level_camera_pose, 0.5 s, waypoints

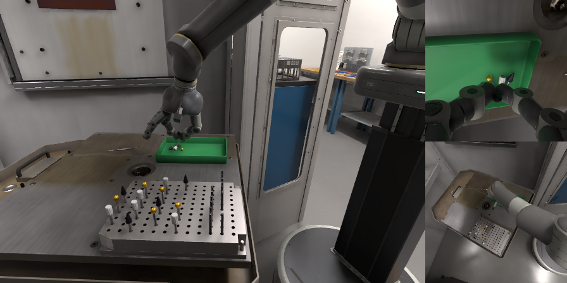R -107 272 660, -18 93 33, -98 -21 5, 0, tips 0 -12 175, 30 95 176, 0 9 178, -30 101 174. Base. Camera 359, 0 41 91, 100 0 0
R473568415482593533402479505000t500500500i500500500m500500500r500500500 B500500500

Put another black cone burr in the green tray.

R478575429482583552403476503000t500508496m500487494r500507496
